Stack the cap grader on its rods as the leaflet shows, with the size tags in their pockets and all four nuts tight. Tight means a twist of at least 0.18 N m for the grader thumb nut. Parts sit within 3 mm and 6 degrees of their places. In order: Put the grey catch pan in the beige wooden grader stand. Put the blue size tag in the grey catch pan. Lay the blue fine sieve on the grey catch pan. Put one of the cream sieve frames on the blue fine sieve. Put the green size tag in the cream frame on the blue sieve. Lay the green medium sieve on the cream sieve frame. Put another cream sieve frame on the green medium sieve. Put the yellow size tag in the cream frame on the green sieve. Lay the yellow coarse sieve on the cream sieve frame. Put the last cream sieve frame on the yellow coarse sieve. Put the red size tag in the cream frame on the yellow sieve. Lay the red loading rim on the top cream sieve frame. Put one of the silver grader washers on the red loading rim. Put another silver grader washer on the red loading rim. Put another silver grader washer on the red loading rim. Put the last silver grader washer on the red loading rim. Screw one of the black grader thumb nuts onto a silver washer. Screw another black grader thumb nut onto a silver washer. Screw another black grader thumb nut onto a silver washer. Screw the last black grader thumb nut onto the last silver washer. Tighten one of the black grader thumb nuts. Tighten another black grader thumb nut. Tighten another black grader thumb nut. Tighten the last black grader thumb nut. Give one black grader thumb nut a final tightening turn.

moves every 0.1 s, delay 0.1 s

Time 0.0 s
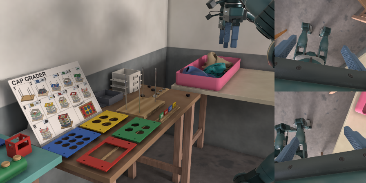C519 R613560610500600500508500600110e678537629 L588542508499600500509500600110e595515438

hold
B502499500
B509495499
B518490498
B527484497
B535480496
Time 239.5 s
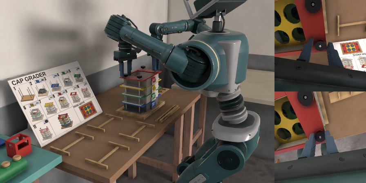C519 R528595621501600499562500578023e589539664 L488595590501600500430500429034e485528517

R500500501500557500500 L499500500500442500500
R501500501500557500500e502493498 L500500500500442500500
R501500501500557500500 L501500500500442500500e511485504
R501500501500556500500 L501500501500442500500
R501500501500557500500 L500499501500442500500
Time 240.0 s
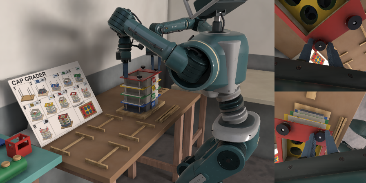C519 R528595621500600499599500487023e590536663 L488595591501600501526500404034e490521518

R501500501500557500500e502492498 L500500500500446500483
R501500501500557500500 L500500500500466500500
R501500501500557499500 L500500500500491500500
R501500500500557499500 L500500501500520500500
R501500500500557499500e501490497 L500500501500543500500
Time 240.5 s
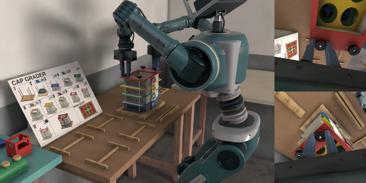C519 R527595621499600500531500405023e590532662 L488595591500600501581500441025e493517520

R501500500500557500500 L500500500500554500500
R501500500500557500500 L500500500500556500490
R501500500500557499500e500491496 L500500500500556500500
R501500500500558499500 L500500500500556500500
R501500499500558500500 L500500500500556500500
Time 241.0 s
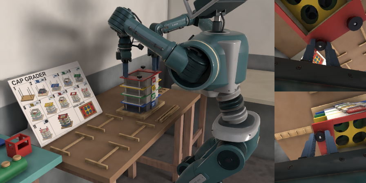C519 R527595621499600500444500417023e591528661 L488595591500600500509500400025e488522518

R501500499500557500500e501489495 L501500500500556500500
R501500499499557500500 L501500500500556500500
R501500499499554500500 L501500500500552500500
R501500499500535500500 L500499500500534500500e498504499
R501500499500514500500
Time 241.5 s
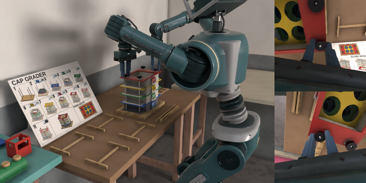C519 R527595622500600500400500503023e591523658 L488595590500600500422500438025e485529517

hold
hold
hold
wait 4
R501500499500501499514 L500498500500523500500
R501500499500497499511 L500499500500545500500
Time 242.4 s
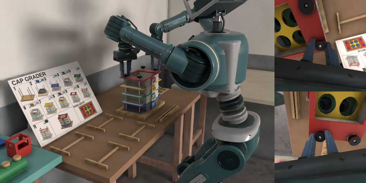C519 R527595622500600501401499516023e591523658 L488595590500600500415500447025e485529517

R500500500500479500500 L500499499500555500500
R500500501500459500500e501506504 L500499499500556500500
R500500500500449500500 L500499499500557500500
R500499499500448500500 L500499500500557500500
R500500500500448500500e500508504 L500499500500556500500e498506500
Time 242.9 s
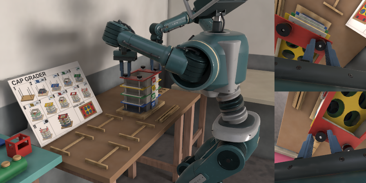C519 R527595622500600501405500468034e591525659 L487595590500600499406500535025e482534516

R500500500500447500500 L500499500500556500500
R500500500500447500500 L500499500500557500500
R500500500500447500500 L500499500500557500500
R500500500500447500500e500506503 L500499500500557500500
R500500500500447500500 L500499500500556500500
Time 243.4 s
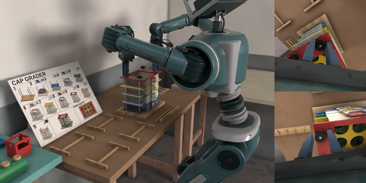C519 R527595621499600500471500404034e590530661 L487595591499600500480500598024e481538516

R500500500500447500500 L500499500500556500500
R500500500500451500483 L500499500500557500500
R500500500500469500500e500502501 L500500500500557500500e500503500
R500500500500491500500 L500500500500553500514
R500500500500515500500 L500500500500535500511
